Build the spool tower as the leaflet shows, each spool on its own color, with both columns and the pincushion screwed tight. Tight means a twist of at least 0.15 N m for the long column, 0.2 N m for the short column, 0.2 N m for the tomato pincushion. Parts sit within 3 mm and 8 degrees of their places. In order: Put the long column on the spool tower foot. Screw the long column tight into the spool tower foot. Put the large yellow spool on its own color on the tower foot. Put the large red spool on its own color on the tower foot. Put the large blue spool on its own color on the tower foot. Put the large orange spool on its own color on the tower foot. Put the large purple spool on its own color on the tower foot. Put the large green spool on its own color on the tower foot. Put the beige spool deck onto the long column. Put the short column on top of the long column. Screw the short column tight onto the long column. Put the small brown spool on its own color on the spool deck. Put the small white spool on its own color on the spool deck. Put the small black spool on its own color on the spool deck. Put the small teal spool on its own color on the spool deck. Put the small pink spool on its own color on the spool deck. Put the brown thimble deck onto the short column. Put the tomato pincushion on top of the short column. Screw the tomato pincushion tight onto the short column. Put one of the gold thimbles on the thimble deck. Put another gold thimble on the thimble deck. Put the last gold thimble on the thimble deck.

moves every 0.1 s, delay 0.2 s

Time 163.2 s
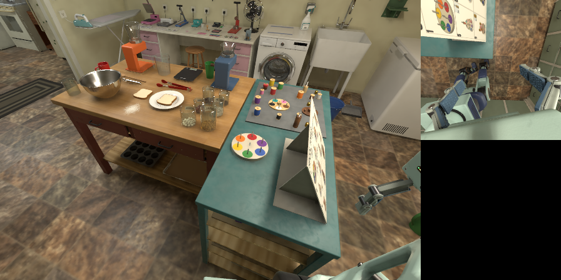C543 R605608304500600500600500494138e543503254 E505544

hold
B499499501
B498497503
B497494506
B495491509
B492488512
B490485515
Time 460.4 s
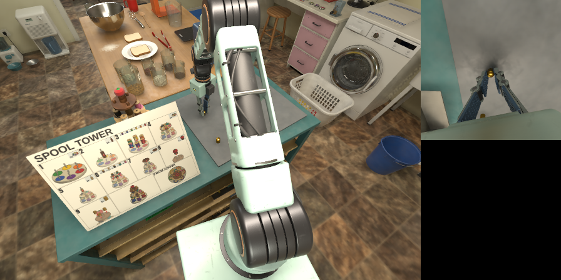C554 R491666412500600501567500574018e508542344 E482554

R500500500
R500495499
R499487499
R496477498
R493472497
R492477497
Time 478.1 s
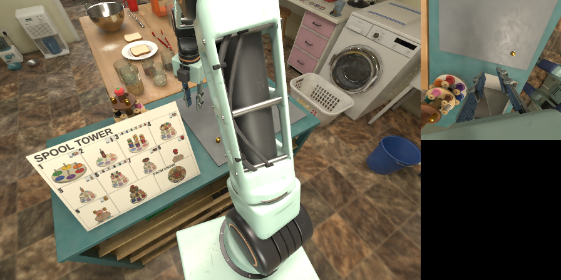C554 R486628382500600501590501457033e503511309 E482554

R535527485500490500500
R526534490499494500500
R514542495499497499500
R504545498
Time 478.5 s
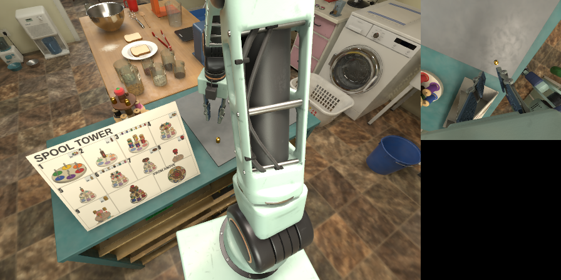C554 R504638374500600501597501474033e510509308 E482554

R500535499
R501524499501500500500
R501512500
hold
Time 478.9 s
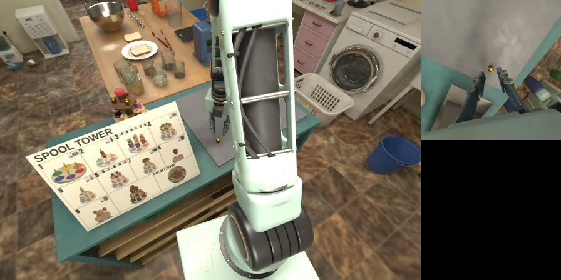C554 R508655372500600500597499477033e509516319 E482554

hold
hold
R499509500
R499517501
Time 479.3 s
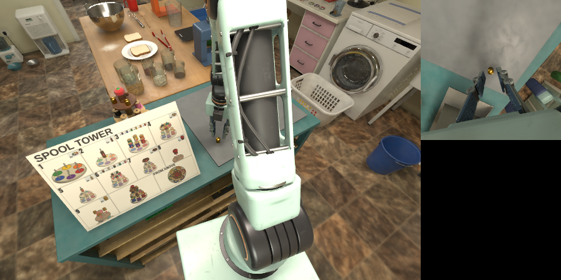C554 R508658373500600501597500477033e509517321 E482554

R500519502
R501516501500500500481
R501510500
R500505500
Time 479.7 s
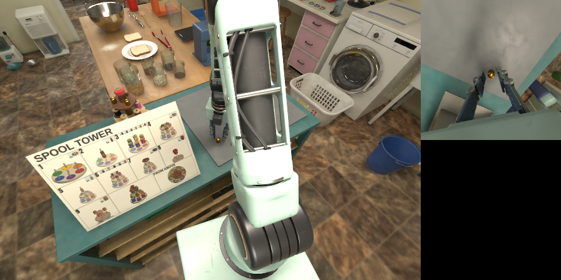C554 R508666373500600500597500477031e508521326 E482554

hold
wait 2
R500500500
R500494500
R500485500
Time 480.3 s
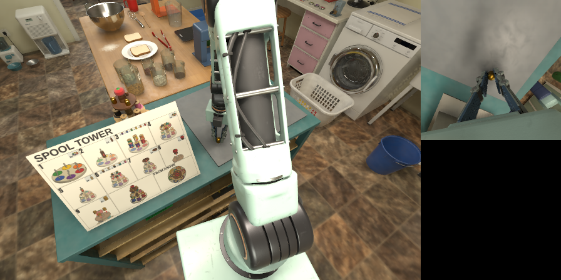C554 R508667373500600500597500477018e508522327 E482554

R499476500
R498472501
R497475501
R497483501
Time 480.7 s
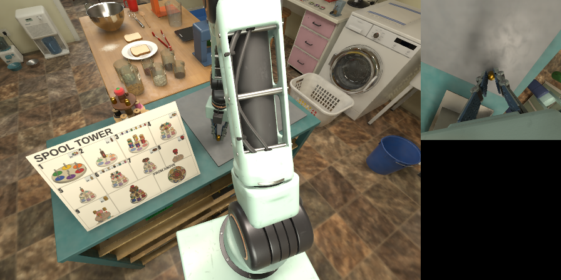C554 R508659373500600501597500477018e508517320 E482554

R498491502
hold
R500500500
hold
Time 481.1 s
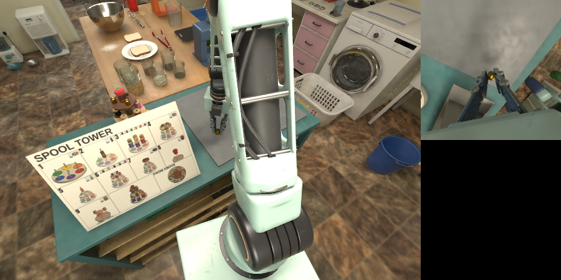C554 R507653374500600501597500477018e509515318 E482554

R499498501
R495488504
R489476507
R480468513
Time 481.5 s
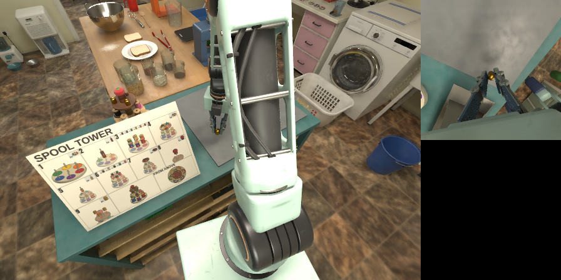C554 R506652374500600500597500477018e509515318 E482554

R471467518
R463471523499499500500
R459478525
R456484527500499500500
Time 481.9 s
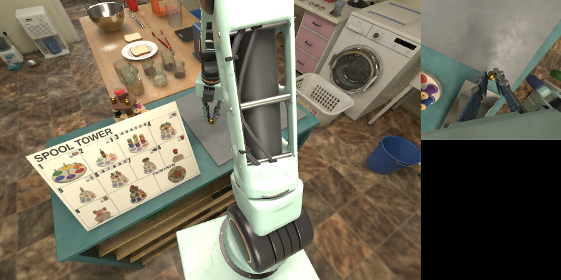C554 R498640379500600501597500477018e506512313 E482554

R454487527
R453488524
R453488521
R452488516501499501500
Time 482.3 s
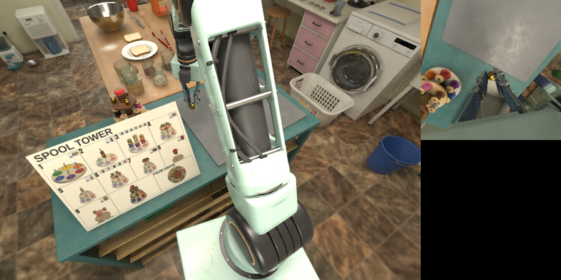C554 R479631390501600500598499479018e499517317 E482554

R451488513
R450488510
R449488507500499500500
R448489505
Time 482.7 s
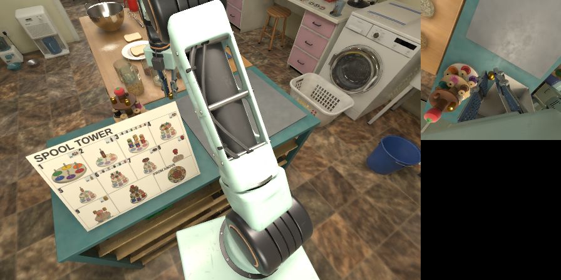C554 R457626397501600500598499479018e490525322 E482554

R448490504
R448490504
R449491504501499501500
R459497503
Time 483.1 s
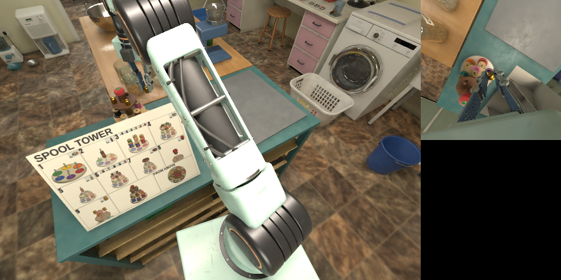C554 R434621399501600500598499480018e479536326 E482554

R470503502
R485508501
R496510500
R500506500
